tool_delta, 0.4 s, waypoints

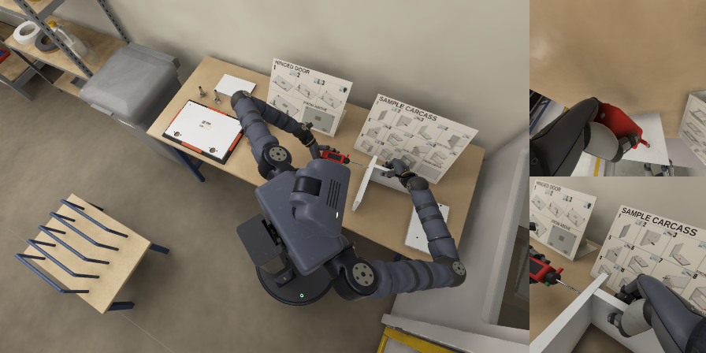R 413 1168 514, -37 91 19, 30 -8 95, 9, tips 16 32 124, 21 57 126, 2 54 125, -12 52 122, -28 53 110. L 206 1185 599, 92 1 -38, 19 -89 42, 27, tips 39 -27 121, 19 -74 125, 4 -64 123, -12 -64 122, -27 -67 109. Base. Camera 1282, -10 91 40, 99 11 0

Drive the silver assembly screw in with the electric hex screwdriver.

R504497518502501500491t506547472i498473486m503489494r501493497l500500500 L500502514500499504485t483457481i502530491m501507497r500502499l500500500 B500500500
